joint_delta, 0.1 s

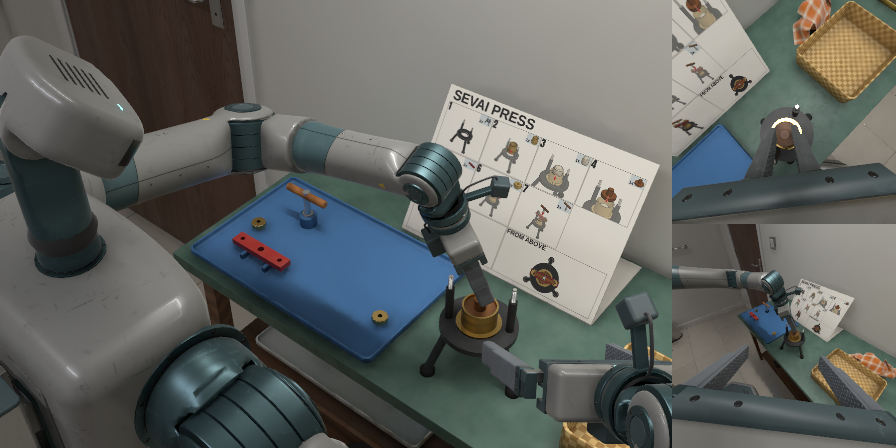R joints 8 59 44 134 -64 94 3, 391 -356 420, 44 69 -58, 76 -63 -17, 128. L joints 73 10 -77 98 -122 88 50, 626 -96 175, 30 -19 -94, -54 -84 0, 28. Torso joints 765. Base. Camera -185 -649 1133, 52 56 -65, 71 -70 -4

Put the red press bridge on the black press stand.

R500501499501500499501500 L537527521523569529434504 B500500500
